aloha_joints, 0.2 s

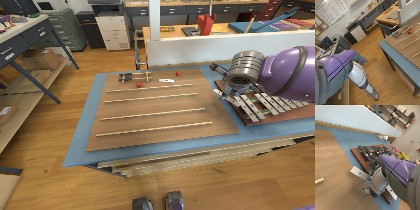R joints 122 73 -105 125 51 -96 116, 450 -362 52, 0 1 -100, 46 -89 0, 10, tips 18 29 107, 18 64 108, 6 44 63, -10 42 56. L joints 126 107 -63 119 96 -85 14, 352 444 262, 0 0 -100, -100 0 0, 96, tips 15 12 123, 21 -106 124, 4 -106 125, -13 -107 122. Torso joints 397. Base. Head -8 52. Camera 172 -11 410, 61 -9 -79, -14 -99 0
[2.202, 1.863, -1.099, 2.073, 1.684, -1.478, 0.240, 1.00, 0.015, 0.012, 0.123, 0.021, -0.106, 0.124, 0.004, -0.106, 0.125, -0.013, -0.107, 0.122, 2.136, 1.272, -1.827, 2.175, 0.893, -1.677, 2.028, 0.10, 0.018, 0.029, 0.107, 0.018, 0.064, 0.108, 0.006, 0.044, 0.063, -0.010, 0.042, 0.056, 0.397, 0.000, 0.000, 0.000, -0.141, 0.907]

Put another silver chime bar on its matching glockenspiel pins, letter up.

[2.205, 1.860, -1.092, 2.071, 1.685, -1.486, 0.241, 1.00, 0.015, 0.012, 0.123, 0.021, -0.106, 0.124, 0.004, -0.106, 0.125, -0.013, -0.107, 0.122, 2.156, 1.393, -1.819, 2.101, 0.927, -1.708, 2.032, 0.00, 0.018, 0.037, 0.103, 0.019, 0.057, 0.105, 0.006, 0.045, 0.063, -0.010, 0.041, 0.057, 0.396, 0.000, 0.000, 0.000, -0.142, 0.907]
